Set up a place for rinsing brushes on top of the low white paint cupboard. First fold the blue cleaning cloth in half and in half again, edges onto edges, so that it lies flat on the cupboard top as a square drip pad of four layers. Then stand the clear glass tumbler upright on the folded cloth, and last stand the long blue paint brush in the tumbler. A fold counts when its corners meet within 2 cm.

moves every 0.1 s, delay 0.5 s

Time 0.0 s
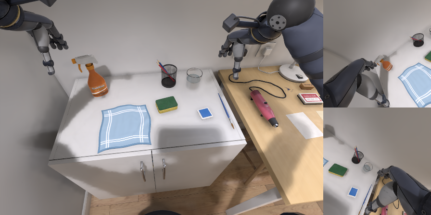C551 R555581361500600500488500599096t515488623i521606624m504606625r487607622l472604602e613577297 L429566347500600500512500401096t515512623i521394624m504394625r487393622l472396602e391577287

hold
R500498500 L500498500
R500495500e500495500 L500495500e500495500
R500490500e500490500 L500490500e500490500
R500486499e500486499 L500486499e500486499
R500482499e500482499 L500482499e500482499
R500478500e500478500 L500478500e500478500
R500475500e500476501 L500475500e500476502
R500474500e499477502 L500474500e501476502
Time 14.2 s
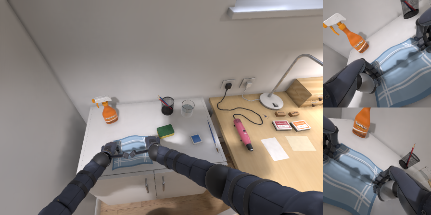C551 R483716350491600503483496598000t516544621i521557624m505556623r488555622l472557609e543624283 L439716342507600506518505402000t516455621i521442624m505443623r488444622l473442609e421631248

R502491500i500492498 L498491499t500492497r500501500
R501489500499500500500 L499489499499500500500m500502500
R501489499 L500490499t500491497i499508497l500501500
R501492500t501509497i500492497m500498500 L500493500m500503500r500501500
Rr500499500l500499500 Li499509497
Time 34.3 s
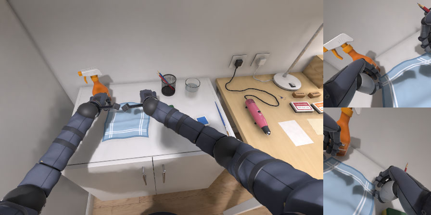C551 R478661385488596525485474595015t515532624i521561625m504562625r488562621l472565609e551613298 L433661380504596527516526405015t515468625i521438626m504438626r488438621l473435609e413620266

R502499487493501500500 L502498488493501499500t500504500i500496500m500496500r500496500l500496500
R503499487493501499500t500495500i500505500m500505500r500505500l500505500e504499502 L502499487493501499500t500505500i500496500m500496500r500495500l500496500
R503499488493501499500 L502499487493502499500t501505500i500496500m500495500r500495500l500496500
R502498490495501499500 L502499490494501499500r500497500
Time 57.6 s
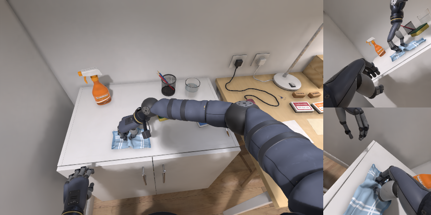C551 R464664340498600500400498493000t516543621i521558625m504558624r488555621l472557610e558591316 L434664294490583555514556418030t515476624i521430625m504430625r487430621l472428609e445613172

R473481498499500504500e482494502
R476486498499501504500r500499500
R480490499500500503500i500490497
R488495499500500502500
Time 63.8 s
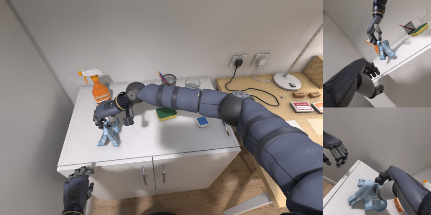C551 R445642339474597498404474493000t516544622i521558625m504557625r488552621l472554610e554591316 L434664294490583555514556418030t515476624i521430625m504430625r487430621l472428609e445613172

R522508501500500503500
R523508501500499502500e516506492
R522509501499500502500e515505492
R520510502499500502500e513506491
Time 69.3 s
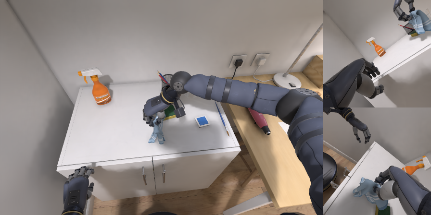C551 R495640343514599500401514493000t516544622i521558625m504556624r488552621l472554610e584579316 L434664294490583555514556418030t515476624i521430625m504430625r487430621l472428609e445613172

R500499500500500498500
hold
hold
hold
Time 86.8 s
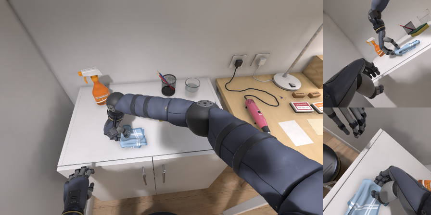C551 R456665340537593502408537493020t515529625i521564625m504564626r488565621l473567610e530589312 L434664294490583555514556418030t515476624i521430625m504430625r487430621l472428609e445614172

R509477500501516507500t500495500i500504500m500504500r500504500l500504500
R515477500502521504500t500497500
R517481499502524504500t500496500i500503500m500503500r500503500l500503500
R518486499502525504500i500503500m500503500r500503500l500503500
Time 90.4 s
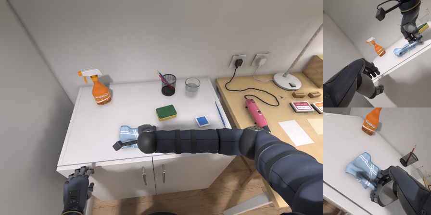C551 R482667335500600500480500598030t515525624i521569626m504570625r488569622l472571609e567607304 L434664294490583555514556418030t515476624i521430625m504430625r487430621l472428609e444613172

Ri500495500m500495500r500495500l500495500
Rt500504500i500495500m500495500r500495500l500495500
Rt500504500i500494500m500495500r500495500l501494500
Rt500504500i500494500m500495500r500495500l501494500
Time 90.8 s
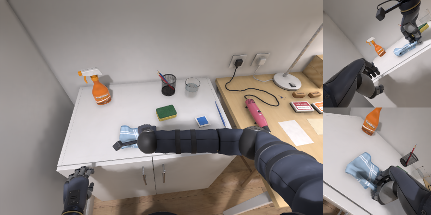C551 R482667335500600500480500598019t515529624i521561625m504564625r488562622l472564609e567607304 L434664294490583555514556418030t515476624i521430625m504430625r487430621l472428609e444613172

Rt500504500i500494499m500495500r500495500l500494500
Rt500504500i500494498m500495500r500495500l500495500
Rt500505500m500494500r500495500l500496500
Rt500506500m500495500
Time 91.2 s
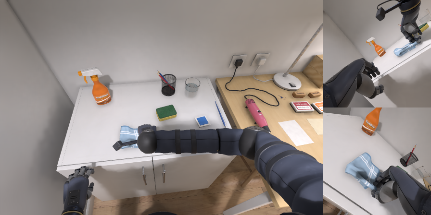C551 R482667335500600500480500598008t515533624i521555626m504557625r488556622l472558609e567607304 L434664294490583555514556418030t515476624i521430625m504430625r487430621l472428609e444613172

Rt500508499
Rt500507498i499497499m500498499
Rt501512496i499494498m501496498
Rt501516495i499491497m501495497
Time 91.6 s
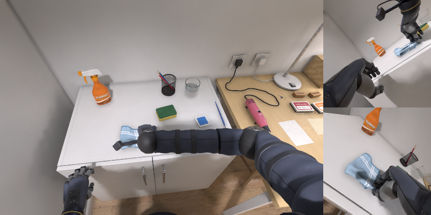C551 R482667335500600500480500598000t515535625i522550625m504551626r488550622l472551609e567607304 L434664294490583555514556418030t515476624i521430625m504430625r487430621l472428609e444613172

hold
hold
Rt502516495
hold
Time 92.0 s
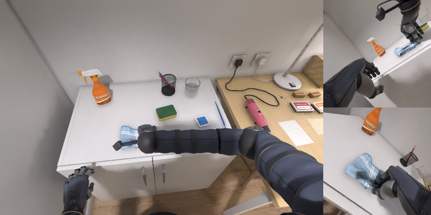C551 R482667335500600500480500598000t515537625i522551626m504549626r488547622l472549609e567607304 L434664294490583555514556418030t515476624i521430625m504430625r487430621l472428609e444613172

hold
R499497499
R498493499500501500500
R496492499
R494493498
R493495498
R493496498
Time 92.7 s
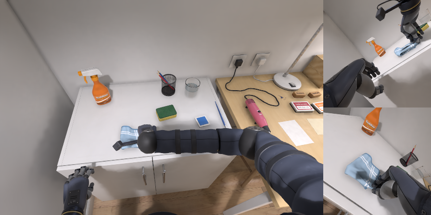C551 R482667335500600500480500598000t515538625i522550626m504549626r488547622l472549609e567607304 L434664294490583555514556418030t515476624i521430625m504430625r487430621l472428609e444613172

R492497497
R493498497e493498502
R496499498
hold
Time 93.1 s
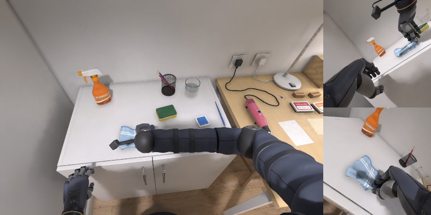C551 R479664334500600500481500598000t515538625i522550626m504549626r488547622l472549609e565607304 L434664294490583555514556418030t515476624i521430625m504430625r487430621l472428609e444613172

hold
R500500500
R499500500
R496500500
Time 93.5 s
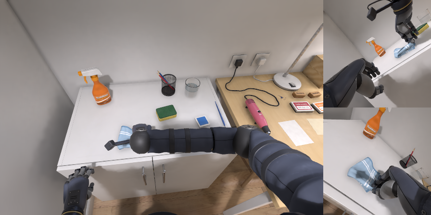C551 R477663333500600500481500598000t515538625i522550626m504549626r488547622l472549609e562607305 L434664294490583555514556418030t515476624i521430625m504430625r487430621l472428609e445613172

R494501499
R493502499
R494504499
R496505499500500501500
R499506500
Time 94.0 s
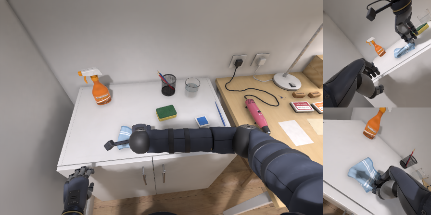C551 R476663333500600500481500598000t515538625i522550626m504549626r488547622l472549609e561607305 L434664294490583555514556418030t515476624i521430625m504430625r487430621l472428609e444613172

R500504501
hold
R500500500
hold
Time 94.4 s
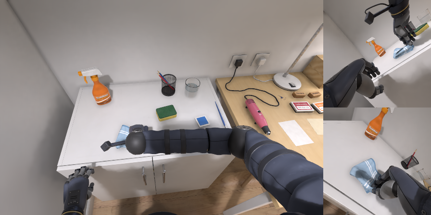C551 R473665333500600500481500598000t515538625i522550626m504549626r488547622l472549609e559608304 L434664294490583555514556418030t515476624i521430625m504430625r487430621l472428609e445613172

R500500499
R500499498t501512496i498495498m500498498r500502500l500502500
R501498496500500499500t501507498i498499499m500501499r500505500l499505500
R501498495t501497499i499506499m500510499r500512500l500512500
R501498495t501502499i500504500m500504499r500505500l500505500
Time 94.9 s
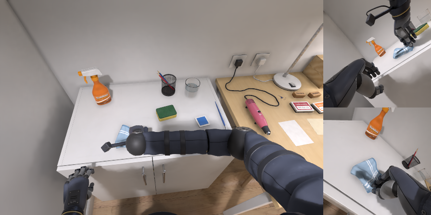C551 R473666333500600500481500598000t515538625i522550626m504549626r488547622l472549609e559608304 L434664294490583555514556418030t515476624i521430625m504430625r487430621l472428609e445613172

R501498495t501493499i500508498m500511500r500510500l501509500
R501499495t500497500i500507500m500504500r500503500l500503500
R501500495t500491500i500511500m500509500r500509500l500507500
R501499495t500496500i500506501m500503500r500504500
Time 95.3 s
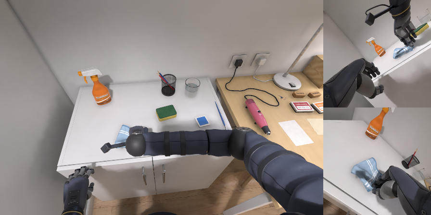C551 R473665331500600500481500598000t514537625i521551626m504552625r488553622l472555609e559608304 L434664294490583555514556418030t515476624i521430625m504430625r487430621l472428609e444613172

R501493497t500495500i500505500m500505500r500506500l500507500
R500487499t500497500i500503500m500503500e501494505
R502483501t500497500e502492507
R504482502t500497500i500503500m500502500r500502500l500502500e505492506
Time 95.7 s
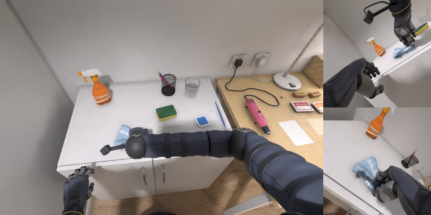C551 R474665329500600500481500598014t515532624i521561625m504562625r488561622l472562609e559609303 L434664294490583555514556418030t515476624i521430625m504430625r487430621l472428609e444613172

R510484505500499500500
R516486508500498500500t500498500i500502500m500502500r500502500l500502500
R522487511500497500500m500502500
R526488513499496500500t500498500i500501500m500502500r500502500l500502500
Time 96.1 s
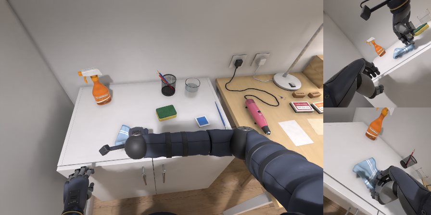C551 R474660329500600500481500598024t515527624i521566625m504567625r488567622l472569609e560607305 L434664294490583555514556418030t515476624i521430625m504430625r487430621l472428609e445613172

R523490512499497500500
R517492509500498500500
R509496504
R502499501500499500500
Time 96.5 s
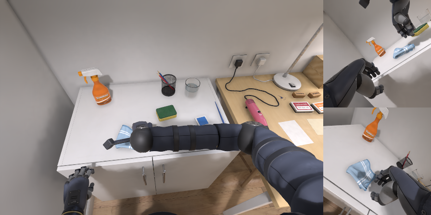C551 R481653332500600500479500598029t515525624i521569625m504569625r488569622l472571609e568604307 L434664294490583555514556418030t515476624i521430625m504430625r487430621l472428609e445614172

hold
hold
R494505507501505498500t501503500i500498500m500497500r500497500l500497500e487500504
R488510514502509496500t501504500i500499500m500499500r500494500l500495500
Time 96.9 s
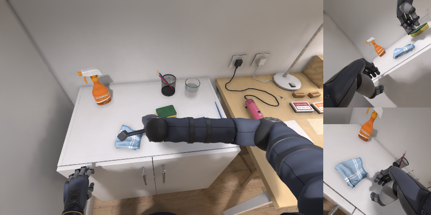C551 R488650336500600500475500597031t514524624i521569625m504570625r488571622l472572609e576601307 L434664294490583555514556418030t515476624i521430625m504430625r487430621l472428609e444614172

R484511517502510496500i500498500m500497500r500497500l500497500
R484511517502511496500t500504500i500496500m500495500r500495500l501494500
R486511515502511496500t500504500r500496500
R488510513502509496500t500504500i500496500m500495500r500495500l500495500
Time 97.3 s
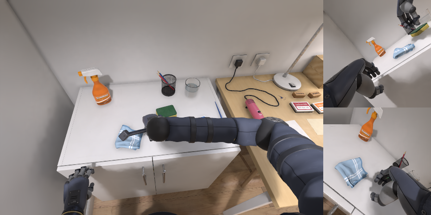C551 R487651337501600500478500597030t515524624i521569625m504569625r488570622l472572609e574600308 L434664295490583555514556418030t515476624i521430625m504430625r487430621l472428609e444614172

R490510511501507497500t500504500i500496500m500495500
R492511509501506498500i500496500
R494513506501504498500t500501500i500499500m500499500
R496515504501502499500t500506498i500498499m500499499
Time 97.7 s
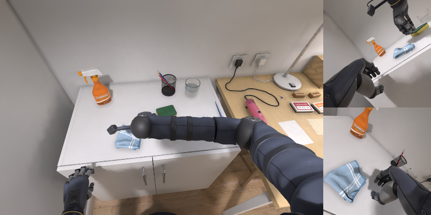C551 R481656344508600502493498600020t515530624i521565625m504564625r488563622l473565610e560603308 L434664294490583555514556418030t515476624i521430625m504430625r487430621l472428609e445614172

R498515502501501500500t500501500i500499500m500499500
R500514500t500504499i500498500m500498500e496502498
R500508500t500507498i500496499m500498499
Rt500498500i500500501m500501500
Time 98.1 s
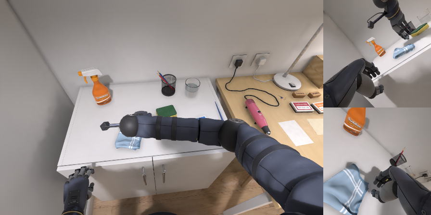C551 R478661348512599502502497600012t515533624i521561625m504560625r488561622l472562610e551604307 L434664294490583555514556418030t515476624i521430625m504430625r487430621l472428609e445614172

Rt500496502i500501501
hold
hold
R500501498502500501500
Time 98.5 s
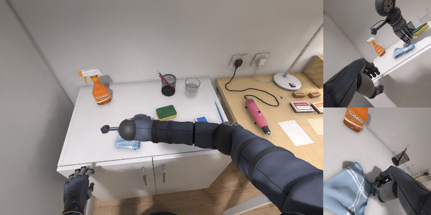C551 R477667349512599503503496600005t515538623i521558625m504558625r488561622l472562610e549605306 L434664294490583555514556418030t515476624i521430625m504430625r487430621l472428609e445614172

R500502497504500502500
R500503497504500501500
R500503499502500501500
hold
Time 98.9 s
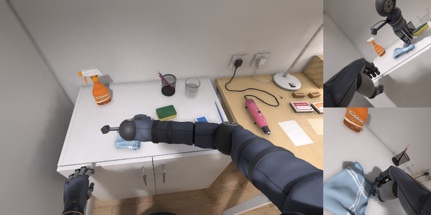C551 R477667349512599503503496600010t515534625i521559626m504559625r488561622l472562610e549605306 L434664294490583555514556418030t515476624i521430625m504430625r487430621l472428609e445614172

hold
hold
hold
R500501500
